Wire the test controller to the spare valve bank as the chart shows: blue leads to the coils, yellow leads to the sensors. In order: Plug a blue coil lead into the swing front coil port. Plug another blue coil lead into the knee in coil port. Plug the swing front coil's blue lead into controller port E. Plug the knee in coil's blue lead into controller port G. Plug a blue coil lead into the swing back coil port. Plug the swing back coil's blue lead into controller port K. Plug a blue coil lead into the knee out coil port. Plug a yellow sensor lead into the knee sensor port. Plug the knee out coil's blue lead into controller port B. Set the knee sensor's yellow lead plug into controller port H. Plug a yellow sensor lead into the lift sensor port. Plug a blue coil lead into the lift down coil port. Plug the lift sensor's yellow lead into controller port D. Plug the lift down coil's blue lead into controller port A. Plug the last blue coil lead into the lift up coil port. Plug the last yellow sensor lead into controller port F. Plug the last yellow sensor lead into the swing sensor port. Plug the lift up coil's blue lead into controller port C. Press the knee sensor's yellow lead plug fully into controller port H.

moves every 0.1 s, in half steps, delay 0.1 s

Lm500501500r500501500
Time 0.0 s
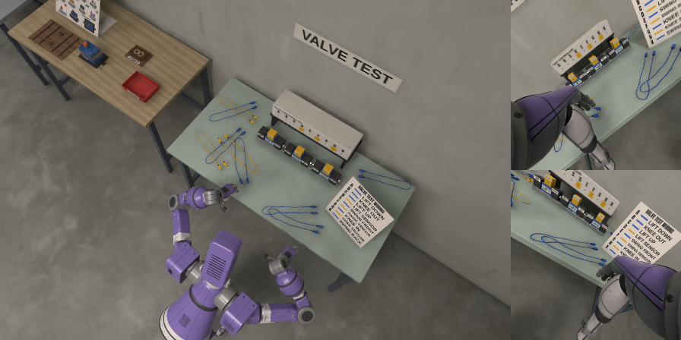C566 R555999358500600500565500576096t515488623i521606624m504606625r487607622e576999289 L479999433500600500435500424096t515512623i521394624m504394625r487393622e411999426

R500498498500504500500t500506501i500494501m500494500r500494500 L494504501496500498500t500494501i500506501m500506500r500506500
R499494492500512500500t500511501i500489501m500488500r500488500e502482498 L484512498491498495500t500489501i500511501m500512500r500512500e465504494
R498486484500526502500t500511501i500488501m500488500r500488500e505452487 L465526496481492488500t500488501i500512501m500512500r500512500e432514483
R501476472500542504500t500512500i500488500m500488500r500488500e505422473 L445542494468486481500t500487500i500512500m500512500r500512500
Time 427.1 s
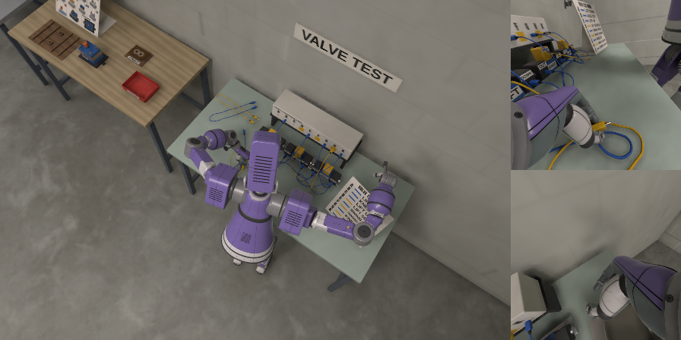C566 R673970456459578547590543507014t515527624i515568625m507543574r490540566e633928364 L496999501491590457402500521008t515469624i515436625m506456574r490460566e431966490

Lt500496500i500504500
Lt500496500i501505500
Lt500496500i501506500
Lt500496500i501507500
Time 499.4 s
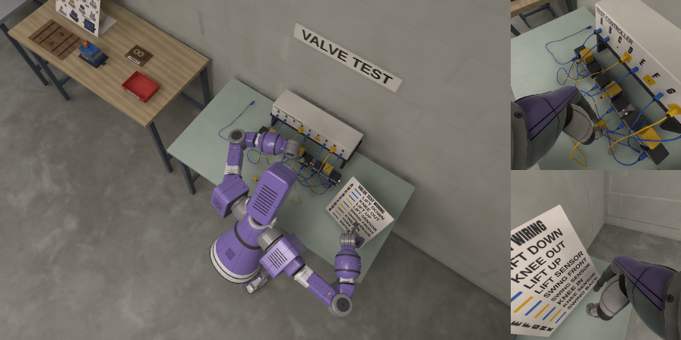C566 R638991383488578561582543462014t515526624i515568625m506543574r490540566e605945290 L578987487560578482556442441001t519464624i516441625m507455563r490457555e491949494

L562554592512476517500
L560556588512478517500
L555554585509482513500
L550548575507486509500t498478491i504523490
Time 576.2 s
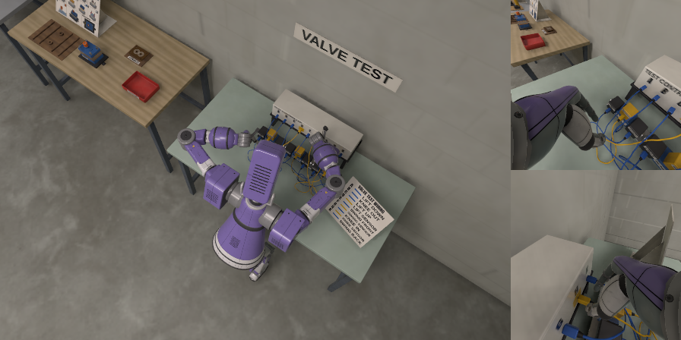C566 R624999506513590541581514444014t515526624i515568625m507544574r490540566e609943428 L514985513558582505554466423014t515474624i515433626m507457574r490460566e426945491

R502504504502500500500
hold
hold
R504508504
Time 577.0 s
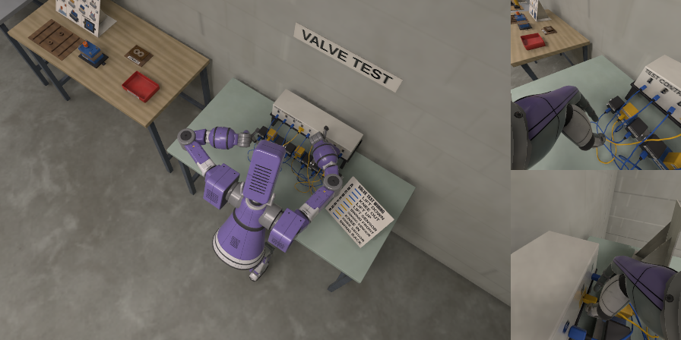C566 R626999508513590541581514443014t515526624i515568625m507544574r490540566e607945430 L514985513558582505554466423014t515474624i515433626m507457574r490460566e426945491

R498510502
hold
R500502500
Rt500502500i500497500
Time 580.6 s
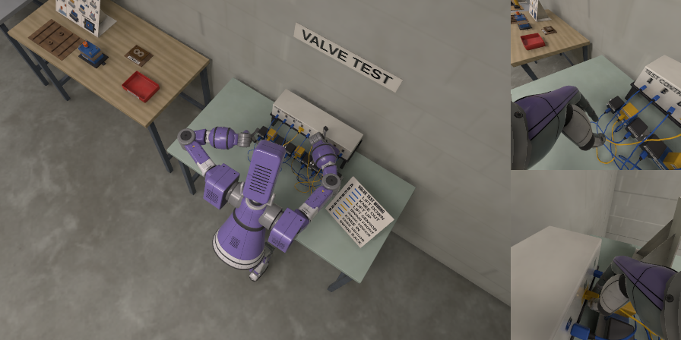C566 R625999509513590541581514443003t514535624i515562626m507545562r489543555e606947431 L514985513558582505554466423014t515474624i515433626m507457574r490460566e426945491

R481468470502498500500t500494500i500504499m500500502r500499502e527474473
R464450447504492502500t500493500i499507499m500497504r500499505e547462449
R452436425507486505500i500505500m500500505e561460427
R444436409507482509500t501497501i500502500m500498505r500499505e561466415
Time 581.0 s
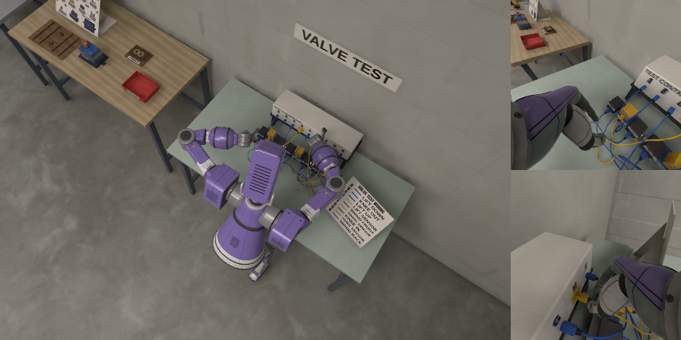C566 R621999503512589543582515445010t514530624i515565625m507544564r489543558e612942425 L514985513558582505554466423014t515474624i515433626m507457574r490460566e426945491

R444438405509478509500m499500507r501499505e555472410
R444438403509476511500e546474407
R444438403509476513500m499501504r500499503e539476407
R443438401509474513500m500500502r500499502e532476404
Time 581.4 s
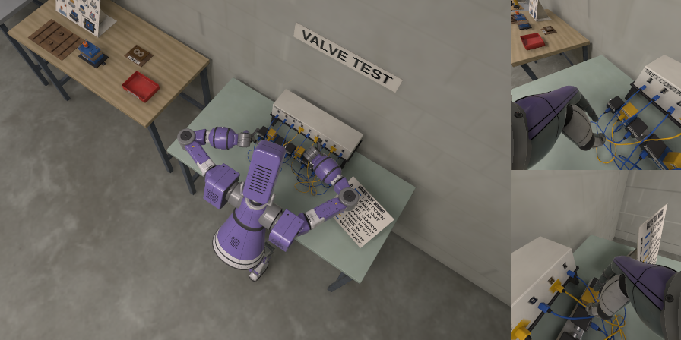C566 R609986484500586550588524459014t515527625i515568625m506543572r490541564e624936406 L514985513558582504554466423014t515474624i515433626m507457574r490460566e426945491

R446450403507474513500m500500502e525484409
R453458418507478511500e516486422
R463470438505482510500
R474478459503488508500
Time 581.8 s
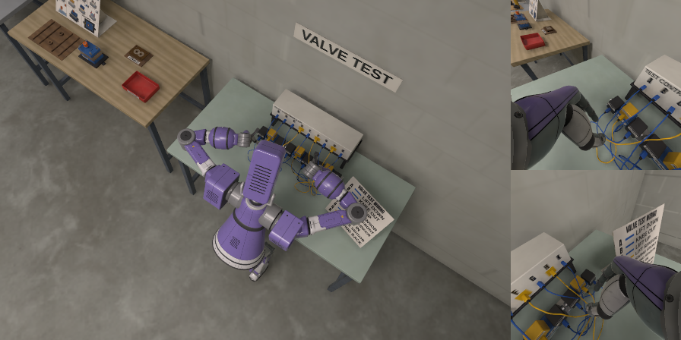C566 R598975464484582555591533477014t515527625i515568625m506543574r490540566e629932388 L514985513558582504554466423014t515474624i515433626m507457574r490460566e426945491

R483488476501492506500
R493492489
R498498496
hold
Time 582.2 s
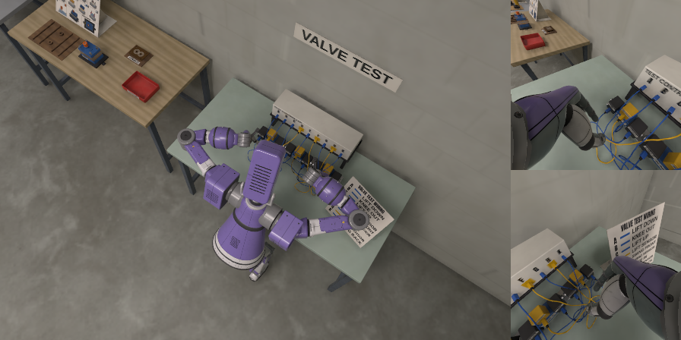C566 R593971458477580555591537483014t515527625i515568625m506543574r490540566e630931381 L514985513558582505554466423014t515474624i515433626m507457574r490460566e426945491

hold
hold
hold
hold
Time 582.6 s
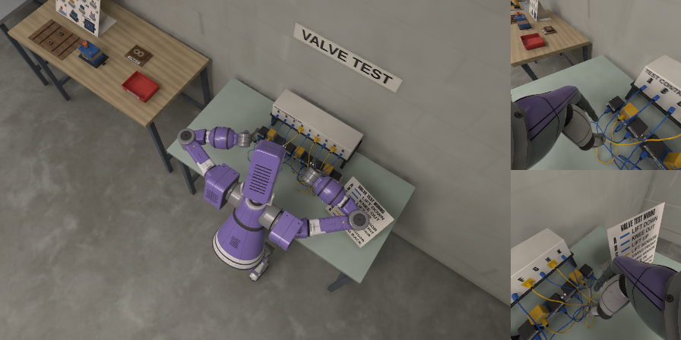C566 R593971458477580555591537483014t515527625i515568625m506543574r490540566e630931381 L514985513558582505554466423014t515474624i515433626m507457574r490460566e426945491

hold
hold
hold
hold
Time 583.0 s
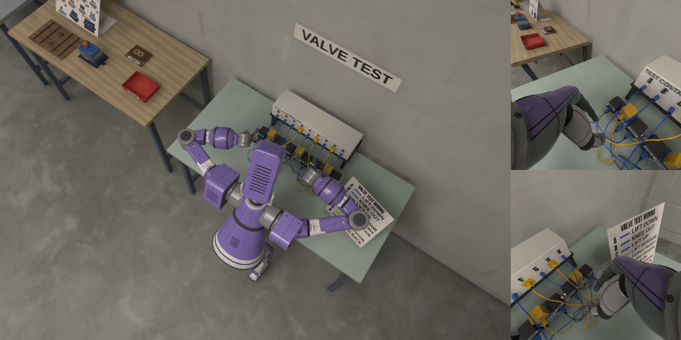C566 R593971458477580555591537483014t515527625i515568625m506543574r490540566e630931381 L514985513558582505554466423014t515474624i515433626m507457574r490460566e426945491

done
